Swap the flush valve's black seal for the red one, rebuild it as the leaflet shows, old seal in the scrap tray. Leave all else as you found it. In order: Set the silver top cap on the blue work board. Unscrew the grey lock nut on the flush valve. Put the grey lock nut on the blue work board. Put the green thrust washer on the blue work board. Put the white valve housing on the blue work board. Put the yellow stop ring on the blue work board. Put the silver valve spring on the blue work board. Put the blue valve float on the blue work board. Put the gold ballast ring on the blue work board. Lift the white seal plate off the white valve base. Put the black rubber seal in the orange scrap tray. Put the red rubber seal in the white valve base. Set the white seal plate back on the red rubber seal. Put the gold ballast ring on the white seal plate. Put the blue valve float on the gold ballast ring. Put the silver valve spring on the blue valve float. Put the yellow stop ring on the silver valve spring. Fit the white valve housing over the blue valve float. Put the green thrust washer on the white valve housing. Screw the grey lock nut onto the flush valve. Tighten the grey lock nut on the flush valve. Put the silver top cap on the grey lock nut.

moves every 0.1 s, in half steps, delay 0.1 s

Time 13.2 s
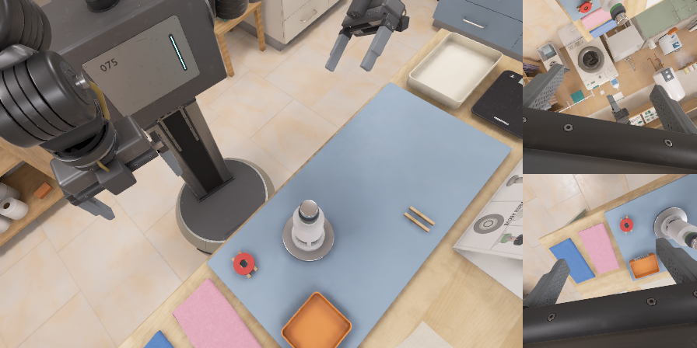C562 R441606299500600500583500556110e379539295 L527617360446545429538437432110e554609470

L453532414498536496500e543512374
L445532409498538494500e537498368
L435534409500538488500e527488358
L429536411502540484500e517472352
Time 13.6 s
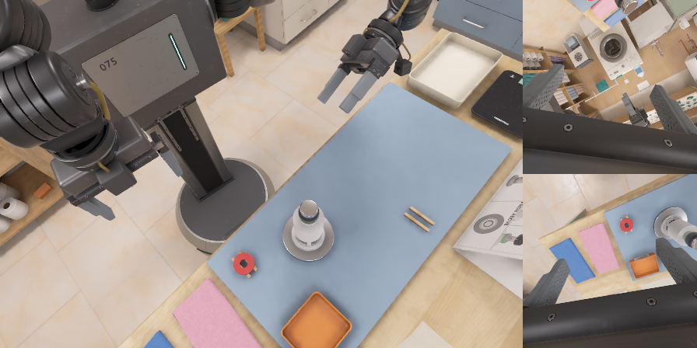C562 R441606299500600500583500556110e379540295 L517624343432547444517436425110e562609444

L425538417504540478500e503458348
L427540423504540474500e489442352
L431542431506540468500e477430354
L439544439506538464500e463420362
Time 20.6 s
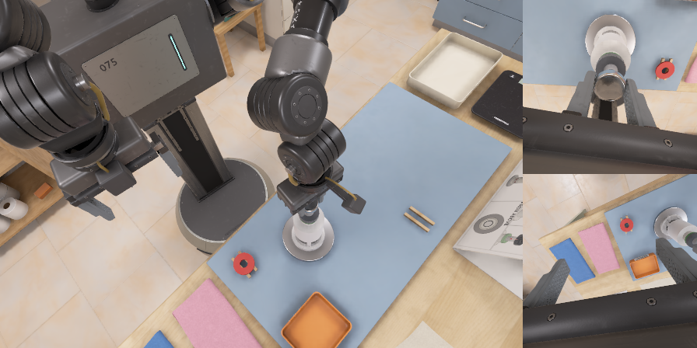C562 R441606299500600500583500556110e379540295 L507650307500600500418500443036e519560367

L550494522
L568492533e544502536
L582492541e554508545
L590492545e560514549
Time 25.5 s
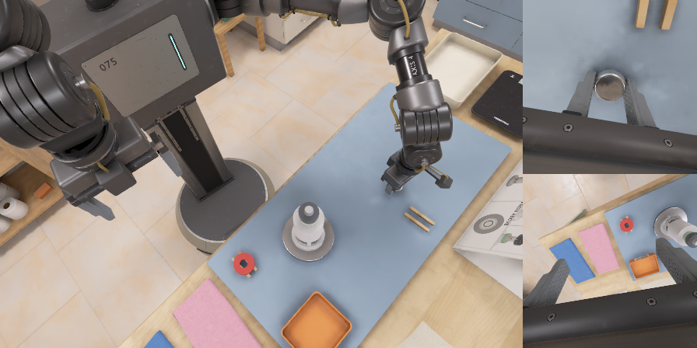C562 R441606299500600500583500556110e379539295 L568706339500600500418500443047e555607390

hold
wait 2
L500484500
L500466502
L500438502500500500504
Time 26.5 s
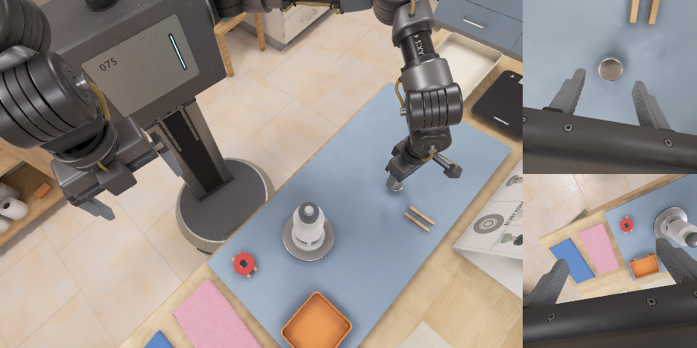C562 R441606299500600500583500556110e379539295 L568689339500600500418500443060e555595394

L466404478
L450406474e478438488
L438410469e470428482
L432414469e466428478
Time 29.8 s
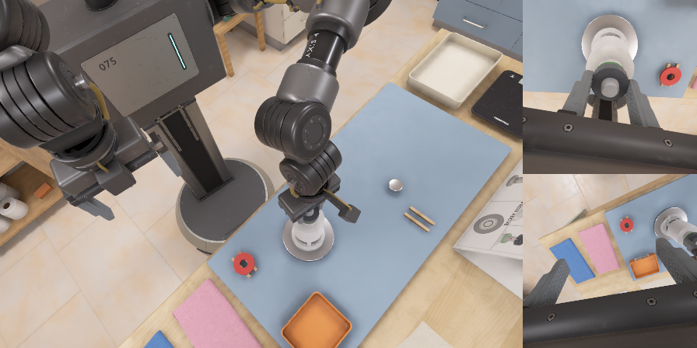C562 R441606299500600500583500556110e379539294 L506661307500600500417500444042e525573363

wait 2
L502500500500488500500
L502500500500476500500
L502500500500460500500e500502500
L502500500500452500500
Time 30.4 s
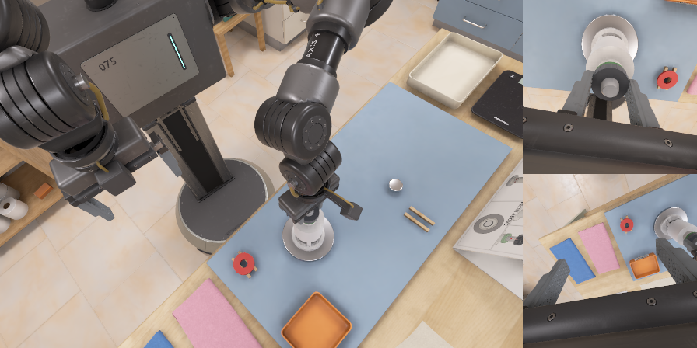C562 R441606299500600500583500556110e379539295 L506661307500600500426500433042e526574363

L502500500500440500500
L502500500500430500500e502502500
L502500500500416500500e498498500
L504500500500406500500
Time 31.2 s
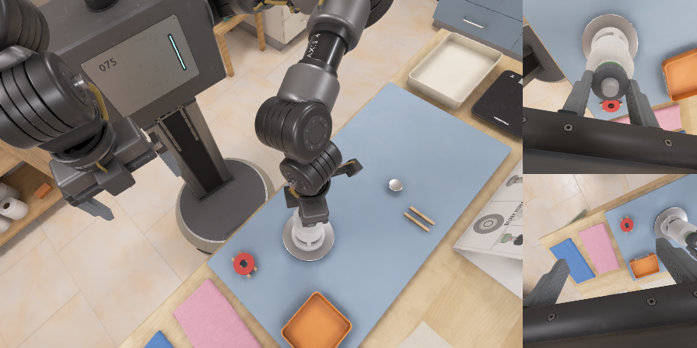C562 R441606299500600500583500556110e379540295 L506661306500600499531500405042e526574363

L504500502502436500500e498498498
L504500504500470500500
hold
hold
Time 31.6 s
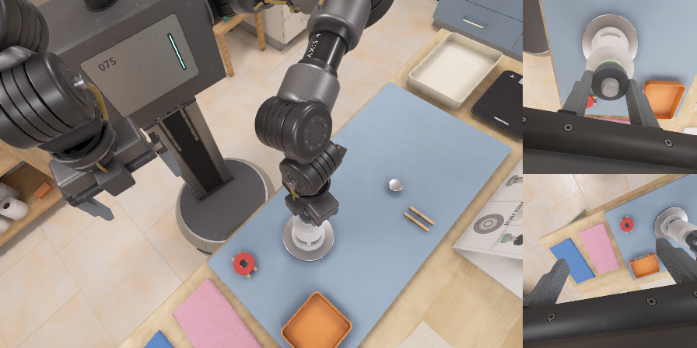C562 R441606299500600500583500556110e379539294 L506661306499600499557500417042e526574363

hold
L502500504502500498504
hold
L502500502
hold
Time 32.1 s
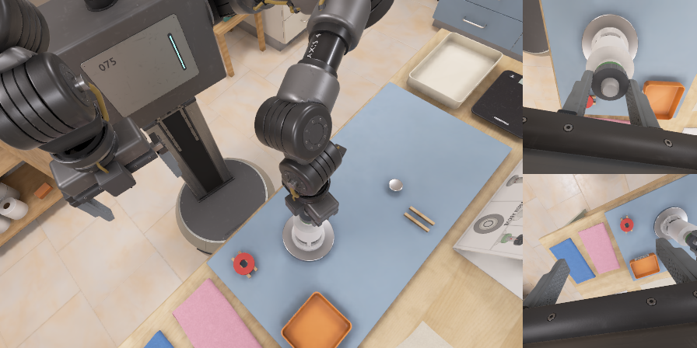C562 R441606299500600500583500556110e379539294 L506661306500600500557500418042e526574363

L502500502500500500500
hold
L500500502
hold
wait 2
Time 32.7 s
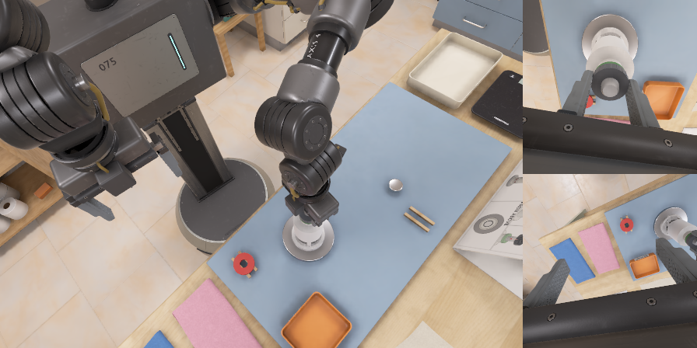C562 R441606299500600500583500556110e379539294 L506661306500600499557500418042e526574363

hold
L500500500
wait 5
L500500500500494500500
L500500500500482500500
L500500500500470500500
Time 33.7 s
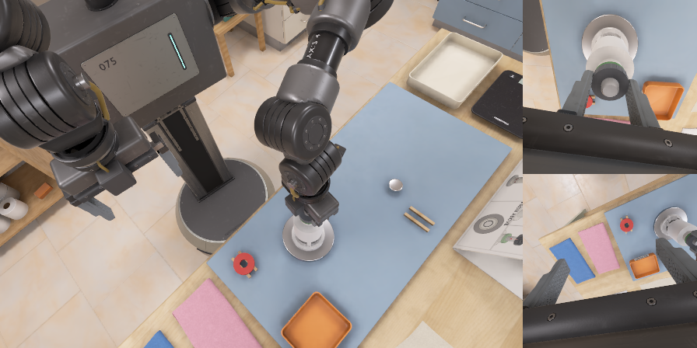C562 R441606299500600500583500556110e379539294 L506661306500600499561500420042e526574363

L500500500500466500500
L500500500500466500500
L500500500500466500500
L500500500500466500500
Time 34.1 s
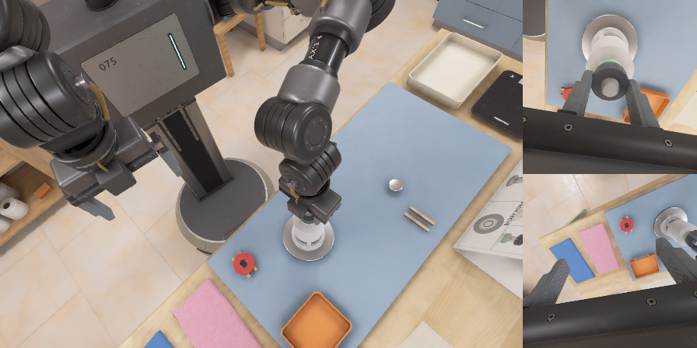C562 R441606299500600500583500556110e379539294 L506661306500600499577500436042e527576363

L500500500500466500500
L500500500500466500500
L500500500500464500500
L500500500500466500500
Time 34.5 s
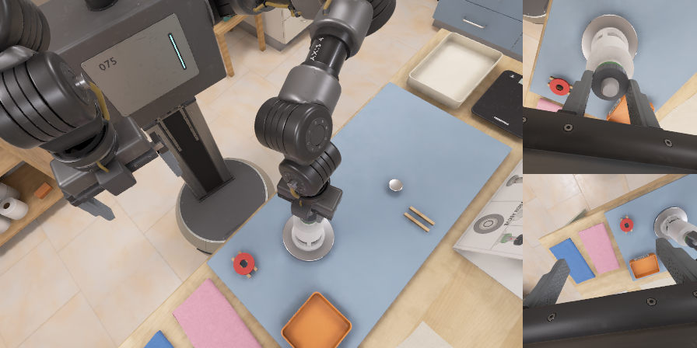C562 R441606299500600500583500556110e379539294 L507661306500600500590499456042e527577362

L500500502500466500500
L498500502500466500500
L498500502500464500500
L498498500500466500500
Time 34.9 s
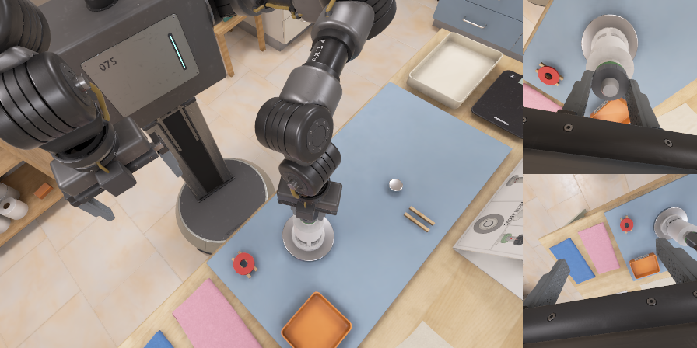C562 R441606299500600500583500556110e379539294 L507661306500600500598500478042e528579362

L500498500500466500500
L500498500500466500500
L500498500500466500500
L500498500500474500500
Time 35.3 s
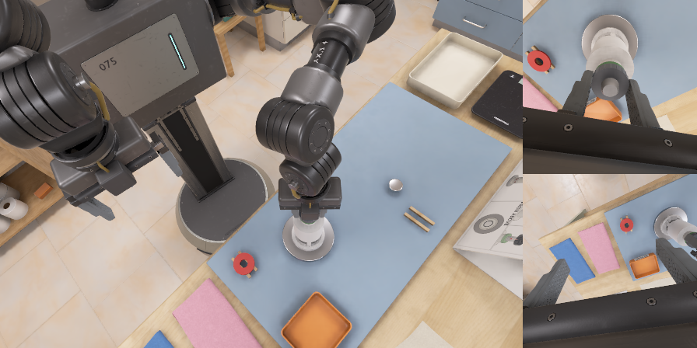C562 R441606299500600500583500556110e379539294 L507661306500600500600500501042e528580362

L498498500500484500500
hold
hold
hold
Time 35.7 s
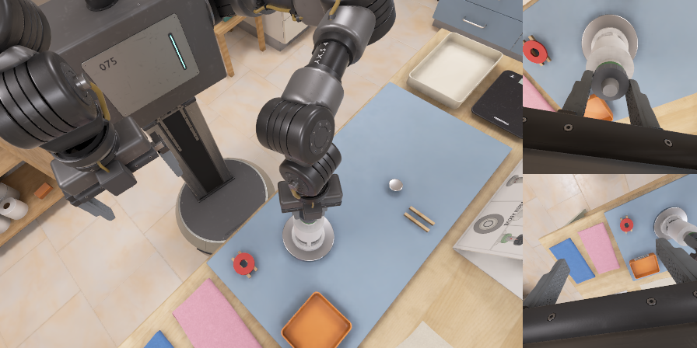C562 R441606299500600500583500556110e379539294 L507661306500600500600500508042e528581362

L498500500500500500522
hold
hold
hold
hold
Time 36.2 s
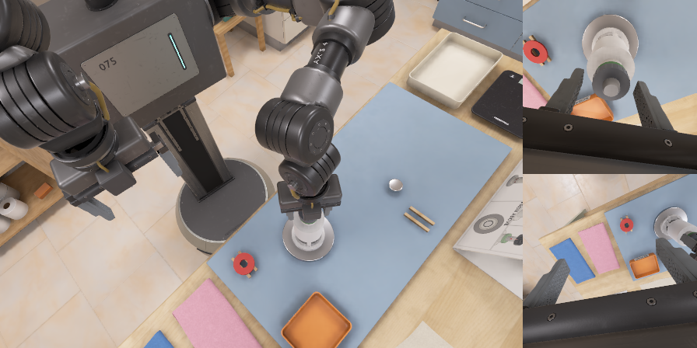C562 R441606299500600500583500556110e379539294 L506661306500600500600500508064e528581362

hold
hold
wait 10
L502498500500514500500
L502498502500538500500
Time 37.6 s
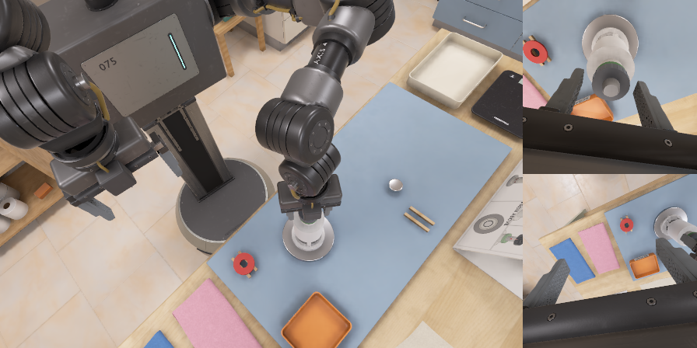C562 R441606299500600500583500556110e379539294 L507661306500600500600500506064e528581362

L500500502500558500500
L500500502500568500500
L500500500500570500500
L500498500500570500500
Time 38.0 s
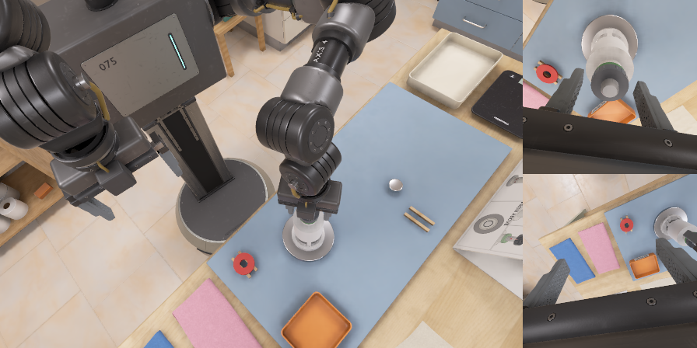C562 R441606299500600500583500556110e379539294 L507661306500600500593500464064e528579362

L500500500500568500500
L500500500500568500500
L500500500500568500500
L500498500500570500500
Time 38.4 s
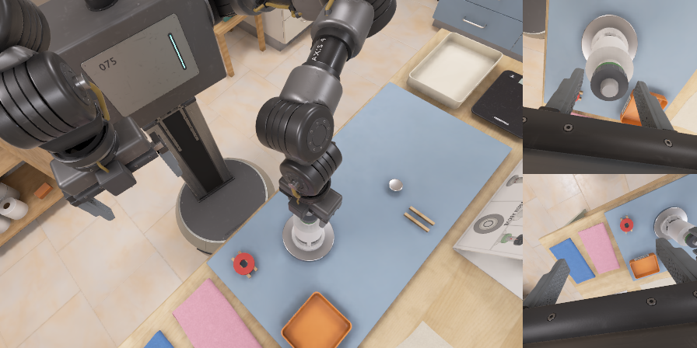C562 R441606299500600500583500556110e379539294 L507661306500600500567500426064e527577363

L500500500500568500500
L500500500500568500500
L500500502500568500500
L498498502500568500500
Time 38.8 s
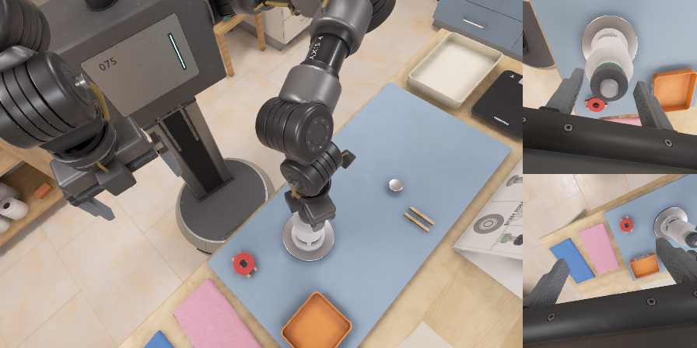C562 R441606299500600500583500556110e379539294 L507661306500600500527500404064e527575363

L498500502500570500500
R500498500 L500500500500570500500
L500500500500568500500
L500500500500568500500
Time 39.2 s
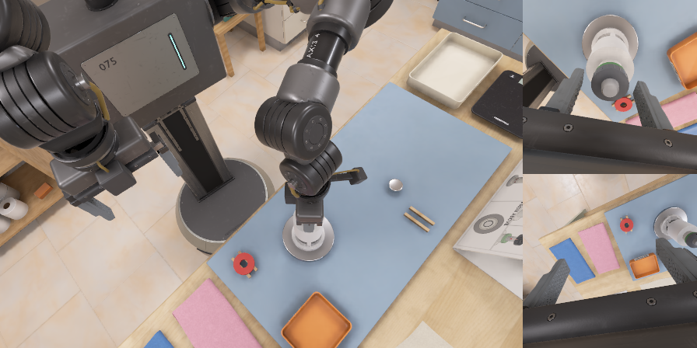C562 R441606299500600500583500556110e379539295 L506661307500600500481500402064e525573363

L500500500500568500500
L502498500498568500500
L500498500498568500500
L500500502500568500500
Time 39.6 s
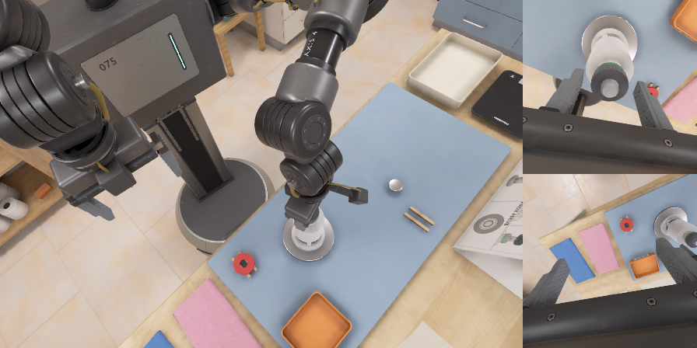C562 R441606299500600500583500556110e379539295 L506661307500600500439499421064e525571363

L500500500500570500500
L500500500500570500500
L500500500500568500500
L498500500500568500500
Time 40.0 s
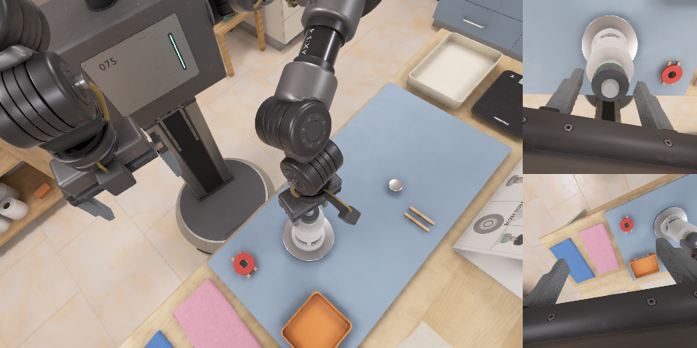C562 R441606299500600500583500556110e379539295 L507661307500600500410500457064e523569363

L498498500500568500500
L498498500500556500500
L500500502500530500500
hold
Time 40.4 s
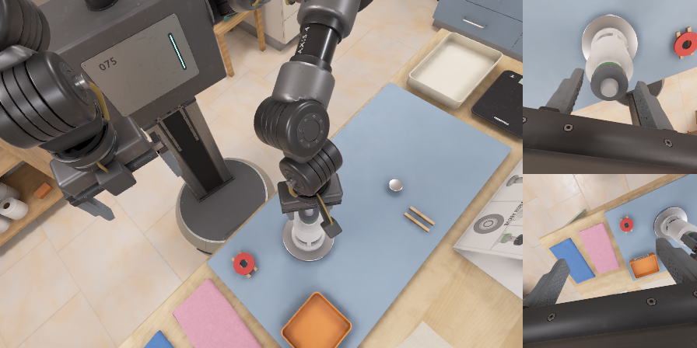C562 R441606299500600500583500556110e379539295 L506661307500600500400500492064e521567363

L502500500
hold
hold
hold
hold
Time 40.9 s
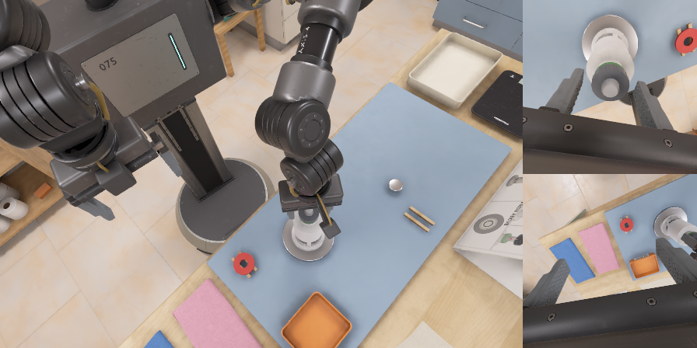C562 R441606299500600500583500556110e379539295 L507661307500600500400500492064e522567363

L498500500500500500495
hold
L500500500
L500500500500500500495
hold
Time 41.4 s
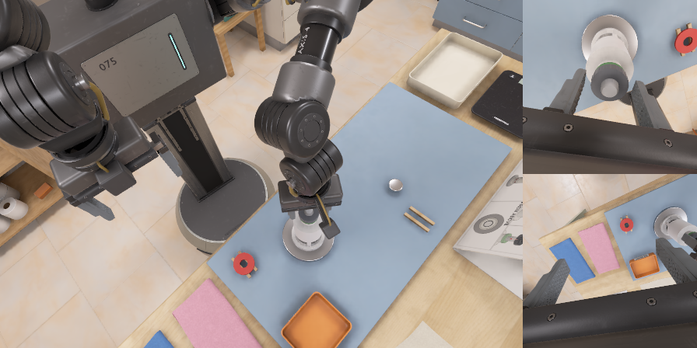C562 R441606299500600500583500556110e379539295 L507661307500600500400500492054e521567363

L500500500500500500495
hold
L500498500500500500495
hold
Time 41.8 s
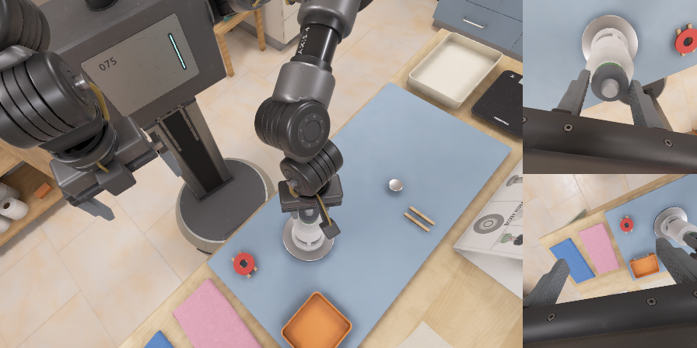C562 R441606299500600500583500556110e379539295 L507661307500600500400500492044e521567363

L500500500500500500495
hold
hold
L500500500500500500495
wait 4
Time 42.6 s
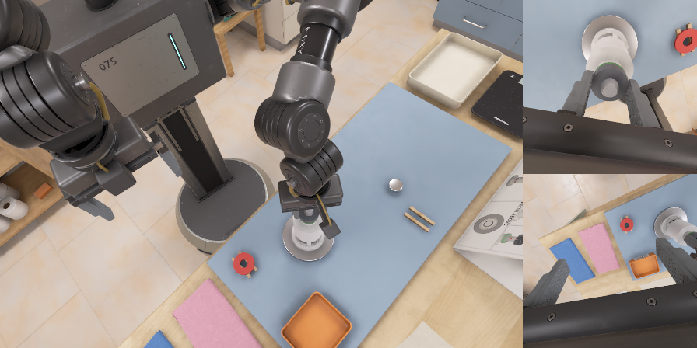C562 R441606299500600500583500556110e379539295 L507661307500600500400500492042e521567363

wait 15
L500500500500482500500
L500500500500452500500
L500500500500426500500
L500500500500416500500
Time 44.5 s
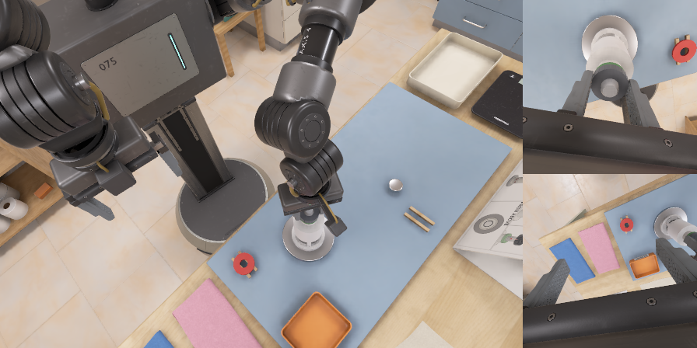C562 R441606299500600500583500556110e379539295 L506661307499600500406500466042e523569363

L500500500500414500504
L500500500500414500500
L500500500500412500500
L500500502500412500500
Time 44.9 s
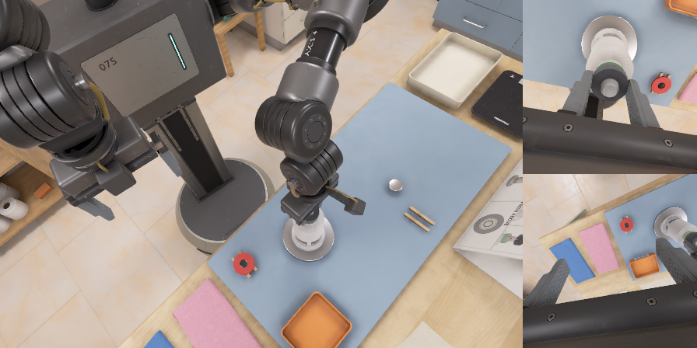C562 R441606299500600500583500556110e379539295 L506661307500600500440500420042e525573363

L500500502500414500500
L500500500500414500500
L500500500500414500500
L500500500500412500500
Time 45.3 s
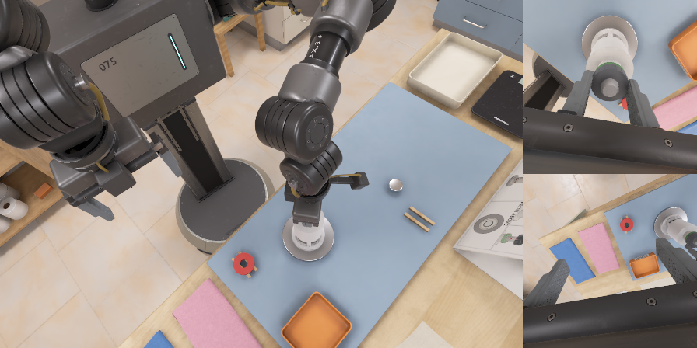C562 R441606299500600500583500556110e379539295 L506660307500600500494500400042e527576363

L500500502500414500500
L500500502500412500500
L500500502500414500500
L500500500500412500500
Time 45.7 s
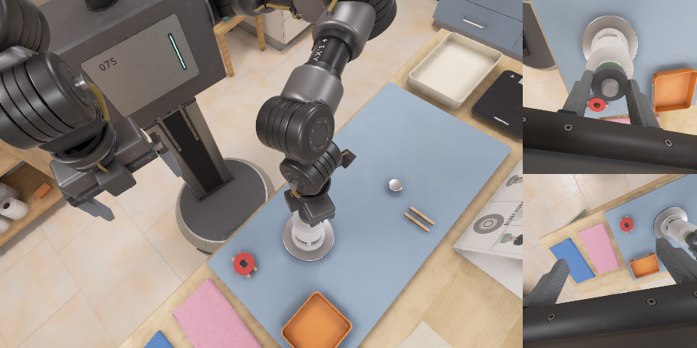C562 R441606299500600500583500556110e379539295 L507660307500600500550500414042e529580362

L500498500500414500500
L500498500500414500500
L500498500500414500500
L500498500500412500500
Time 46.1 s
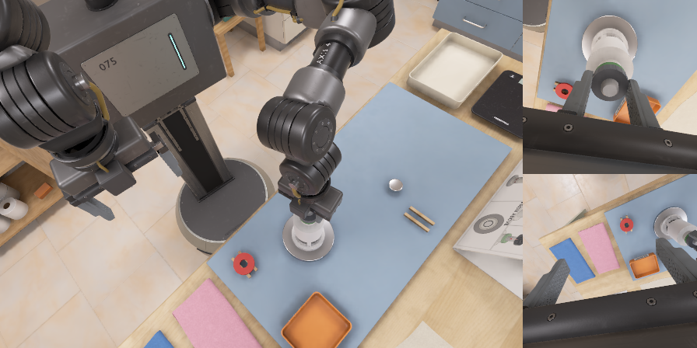C562 R441606299500600500583500556110e379539295 L507660306500600500589500455042e529583362

L500500500500414500500
L500500500500414500500
L500500500500412500500
L500500500500412500500
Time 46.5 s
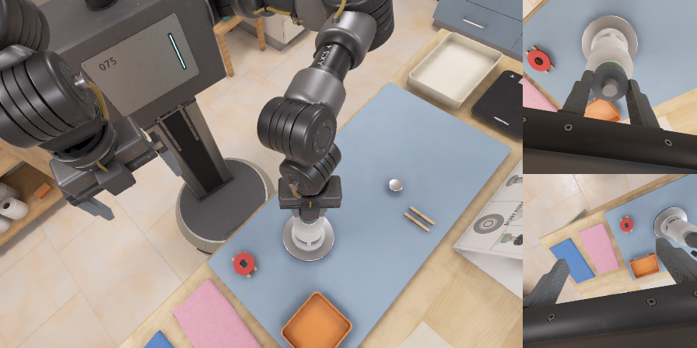C562 R441606299500600500583500556110e379539295 L507660307500600500599500511042e529584362

L500500500500430500500
L500500500500464500500
hold
hold
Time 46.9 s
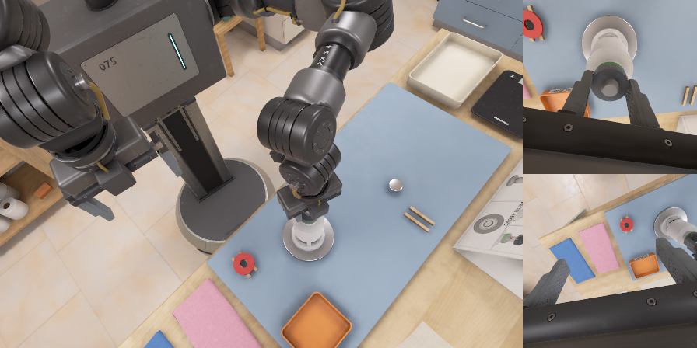C562 R441606299500600500583500556110e379539295 L507660307501600500591499542042e529584361

hold
hold
L500498500
hold
Le498490502
L500500500
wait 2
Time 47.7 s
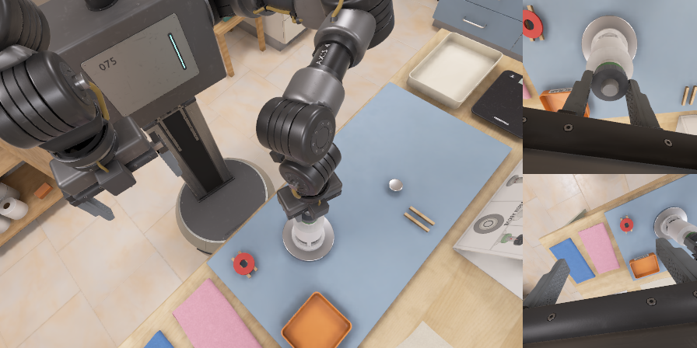C562 R441606299500600500583500556110e379539295 L507660307501600500591499541042e529583362

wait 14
L500500500500500500522
hold
hold
hold
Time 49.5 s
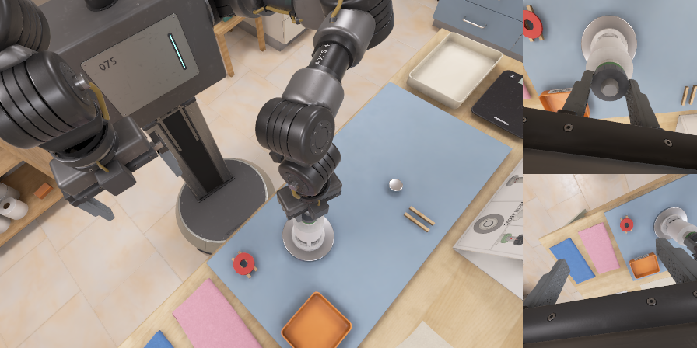C562 R441606299500600500583500556110e379539295 L507660307501600501591499541056e529583361

hold
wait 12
L500500500500512500500
L500500500500536500500
L500500500500558500500
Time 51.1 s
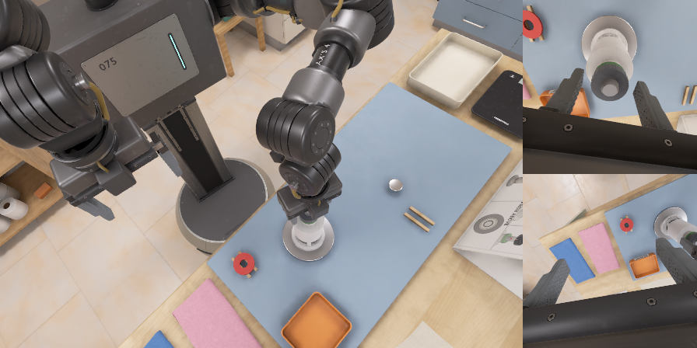C562 R441606299500600500583500556110e379539295 L507660307501600500593499537064e529582362

L500498500500568500500
L500498500500568500500
L500500500500568500500
L500500502500568500500
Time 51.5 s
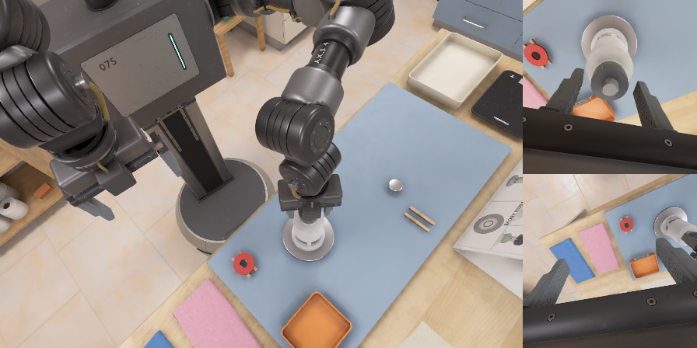C562 R441606299500600500583500556110e379539295 L507660306501600500600499493064e528581362

L498500500500570500500
L498500500500568500500
L500500500500568500500
L500500500500568500500
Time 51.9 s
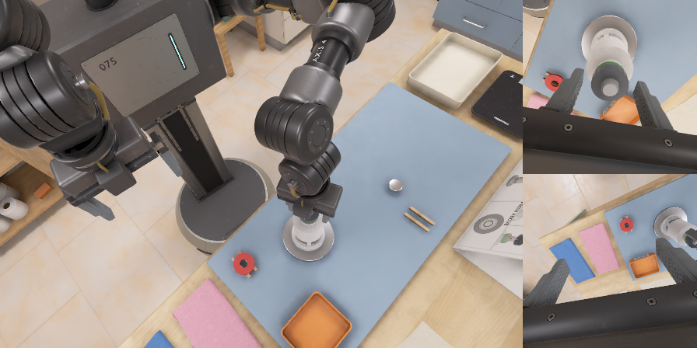C562 R441606299500600500583500556110e379539295 L507660306501600500586499449064e528579362

L500498500500568500500
L500500500500568500500
L500500500500568500500
L500500500500570500500
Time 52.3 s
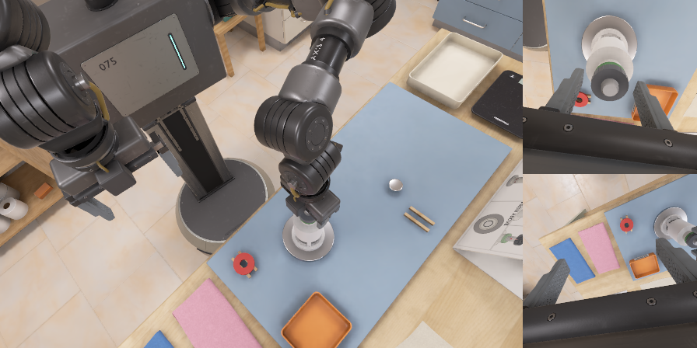C562 R441606299500600500583500556110e379539295 L507660306501600500554499416064e527577363

L500498500500570500500
L500498500500568500500
L500500502500568500500
L500500500500568500500
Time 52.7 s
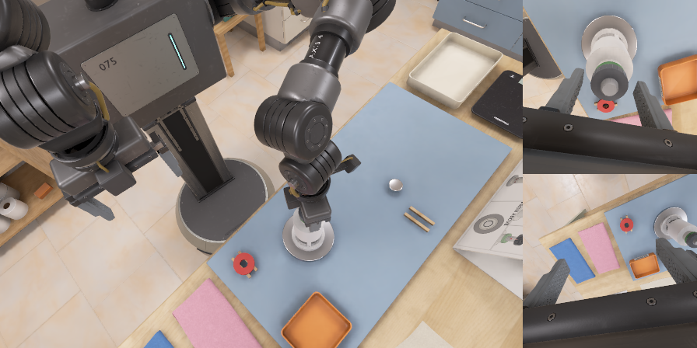C562 R441606299500600500583500556110e379539295 L507660307500600500511500401064e527575363

L500500500500570500500
L500500500500568500500
L498500500500568500500
L500500500500568500500
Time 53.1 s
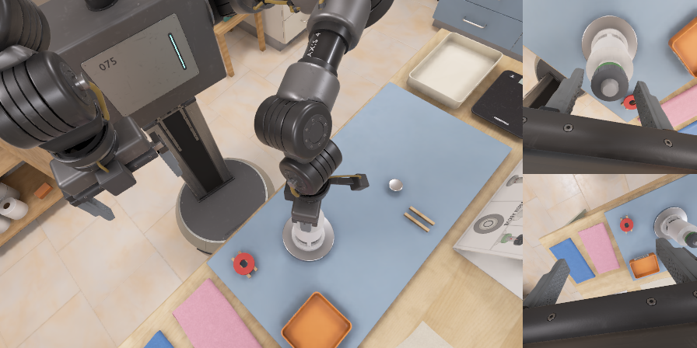C562 R441606299500600500583500556110e379539295 L506660307500600500465500406064e526573363

L500498500500568500500
L500498500500570500500
L500500500500568500500
L500500500500568500500
